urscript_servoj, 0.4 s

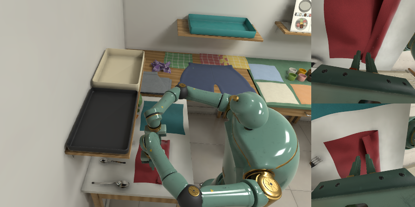R joints 110 21 -85 85 -124 125 111, 550 -83 65, -17 0 -98, -98 0 17, 16. L joints 119 19 -99 83 145 -110 8, 554 73 61, -17 0 -99, -99 0 17, 16. Torso joints 156. Base. Camera 578 648 1028, 0 -74 -68, -100 -5 5
servoj([1.9125, 0.3670, -1.4805, 1.4795, -2.1617, 2.1756, 1.9436]) # right
rq_move(218) # right
servoj([2.0689, 0.3295, -1.7236, 1.4419, 2.5293, -1.9271, 0.1401]) # left
rq_move(217) # left
set_torso([0.156])
set_base([0.000, 0.000, 0.0000])

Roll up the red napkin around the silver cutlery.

servoj([1.9064, 0.3639, -1.4832, 1.4678, -2.1816, 2.1474, 1.9455]) # right
rq_move(190) # right
servoj([2.0569, 0.3251, -1.7171, 1.4252, 2.4857, -1.9140, 0.1236]) # left
rq_move(190) # left
set_base([0.000, 0.000, -0.0001])
